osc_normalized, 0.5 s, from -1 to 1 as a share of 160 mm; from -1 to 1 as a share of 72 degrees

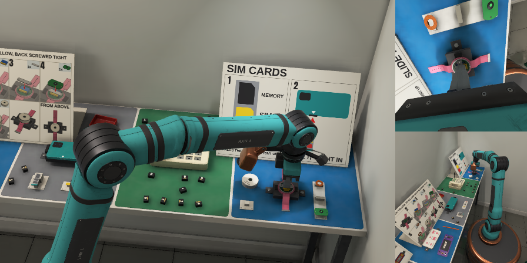R 654 -419 41, 0 0 -100, -91 -41 0, 0. Camera -457 -722 1312, 63 35 -69, 50 -86 2

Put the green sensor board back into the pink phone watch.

[-0.005, 0.001, 0.055, 0.002, 0.001, 0.000, 0.31]
